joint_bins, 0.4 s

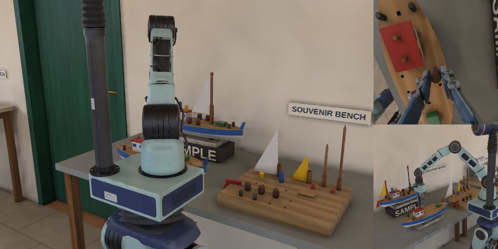R joints -36 39 5 91 -4 51 -47, 448 349 109, 0 0 -100, 100 1 0, 22. Torso joints 445. Base. Camera -812 -680 609, 79 55 -26, 57 -82 -1

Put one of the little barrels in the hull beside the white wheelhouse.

128 131 128 130 127 122 128 23 128 128 128 128
